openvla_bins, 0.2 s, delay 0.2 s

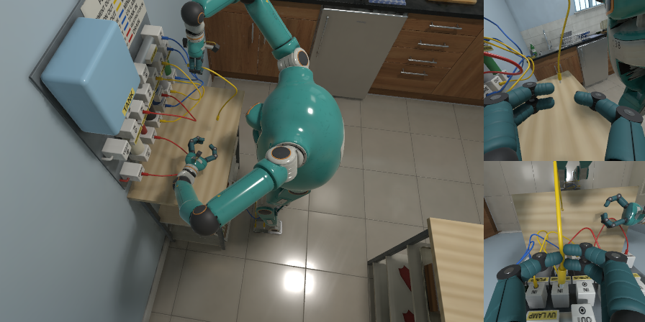R -163 -351 1167, -4 48 88, -16 86 -48, 0, tips 0 -11 130, 12 6 132, -12 6 131. L -148 -81 1310, 35 -75 56, 87 49 11, 26, tips 0 22 129, 12 -21 130, -12 -21 130. Base. Camera 2109, 0 -48 -88

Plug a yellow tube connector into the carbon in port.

128 128 128 128 128 128 0 128 128 128 128 128 128 128 128 128 128 128 128 128 128 128 53 128 128 128 128 128 128 128 128 128 128 128 128
